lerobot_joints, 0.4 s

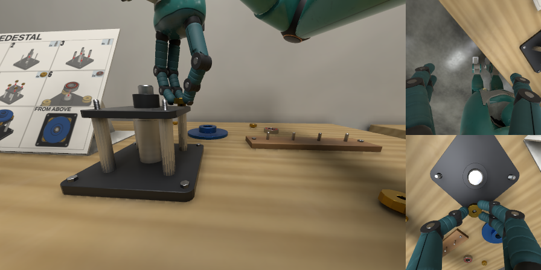R joints 104 75 -52 130 -71 100 -102, 368 -182 108, 0 0 -100, 100 7 0, 15, tips 0 -17 145, 12 15 146, -12 16 146. L joints 120 72 -54 129 -58 102 1, 330 150 179, 0 0 -100, 0 -100 0, 126, tips 0 75 145, 12 -74 147, -12 -74 147. Torso joints 405. Base. Camera 170 -60 101, 74 -62 -26, -65 -76 0
{"right_j1.pos": 104.0, "right_j2.pos": 75.4, "right_j3.pos": -52.1, "right_j4.pos": 130.3, "right_j5.pos": -70.6, "right_j6.pos": 100.2, "right_j7.pos": -101.9, "right_grip.pos": 12, "right_thumb_x.pos": 0.0, "right_thumb_y.pos": -16.5, "right_thumb_z.pos": 144.8, "right_index_x.pos": 11.5, "right_index_y.pos": 15.2, "right_index_z.pos": 146.0, "right_middle_x.pos": -11.5, "right_middle_y.pos": 15.9, "right_middle_z.pos": 146.4, "left_j1.pos": 120.4, "left_j2.pos": 72.1, "left_j3.pos": -54.4, "left_j4.pos": 129.2, "left_j5.pos": -57.6, "left_j6.pos": 102.0, "left_j7.pos": 0.8, "left_grip.pos": 100, "left_thumb_x.pos": 0.0, "left_thumb_y.pos": 75.1, "left_thumb_z.pos": 145.4, "left_index_x.pos": 11.5, "left_index_y.pos": -74.1, "left_index_z.pos": 146.5, "left_middle_x.pos": -11.5, "left_middle_y.pos": -74.1, "left_middle_z.pos": 146.5, "t1.pos": 404.6, "forward.pos": 0.0, "left.pos": 0.0, "turn_left.pos": 0.0}

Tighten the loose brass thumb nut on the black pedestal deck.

{"right_j1.pos": 108.3, "right_j2.pos": 77.0, "right_j3.pos": -57.5, "right_j4.pos": 130.4, "right_j5.pos": -69.8, "right_j6.pos": 97.4, "right_j7.pos": -51.1, "right_grip.pos": 0, "right_thumb_x.pos": 0.0, "right_thumb_y.pos": 5.3, "right_thumb_z.pos": 134.4, "right_index_x.pos": 11.5, "right_index_y.pos": -1.4, "right_index_z.pos": 139.4, "right_middle_x.pos": -11.5, "right_middle_y.pos": -2.0, "right_middle_z.pos": 138.4, "left_j1.pos": 120.5, "left_j2.pos": 72.1, "left_j3.pos": -54.4, "left_j4.pos": 129.2, "left_j5.pos": -57.5, "left_j6.pos": 102.1, "left_j7.pos": 0.9, "left_grip.pos": 100, "left_thumb_x.pos": 0.0, "left_thumb_y.pos": 75.1, "left_thumb_z.pos": 145.4, "left_index_x.pos": 11.5, "left_index_y.pos": -74.1, "left_index_z.pos": 146.5, "left_middle_x.pos": -11.5, "left_middle_y.pos": -74.1, "left_middle_z.pos": 146.5, "t1.pos": 404.2, "forward.pos": 0.1, "left.pos": 0.2, "turn_left.pos": 0.0}
